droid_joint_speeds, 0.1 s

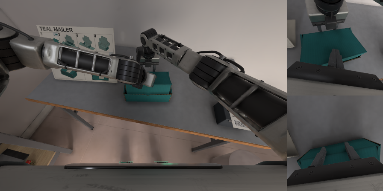R joints 68 -4 -65 38 52 -83 38, 588 -26 79, 11 -1 -99, -1 -100 1, 60. L joints 86 23 -106 115 38 -66 82, 451 -16 155, 58 -28 -77, -43 -90 0, 0. Torso joints 461. Base. Head 0 56. Camera 111 0 521, 56 0 -83, 0 -100 0

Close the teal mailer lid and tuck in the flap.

[0.00, 0.00, 0.00, 0.00, 0.00, 0.00, 0.00, 0.45, -0.03, 0.02, -0.02, -0.03, -0.04, 0.04, -0.01, 0.96, 0.000, 0.000, 0.000, 0.00, 0.00, 0.00]
